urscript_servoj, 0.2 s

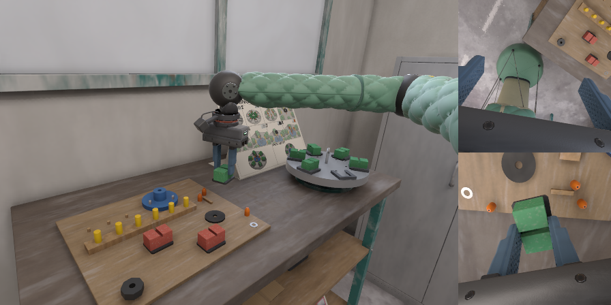R joints 82 86 -81 124 89 -91 -50, 570 -504 127, 0 0 -100, 100 -3 0, 32. L joints 118 25 -80 98 -61 107 -100, 637 -24 532, 0 0 -100, 0 -100 0, 110. Torso joints 639. Camera 272 71 401, 42 -84 -33, -89 -46 4
servoj([1.4270, 1.4999, -1.4144, 2.1687, 1.5589, -1.5804, -0.8733]) # right
rq_move(181) # right
servoj([2.0616, 0.4418, -1.3884, 1.7188, -1.0588, 1.8634, -1.7459]) # left
rq_move(0) # left
set_torso([0.639])

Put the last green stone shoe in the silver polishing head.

servoj([1.4088, 1.6265, -1.3984, 2.1865, 1.5764, -1.5661, -1.0935]) # right
rq_move(209) # right
servoj([2.0608, 0.4422, -1.3888, 1.7180, -1.0596, 1.8637, -1.7473]) # left
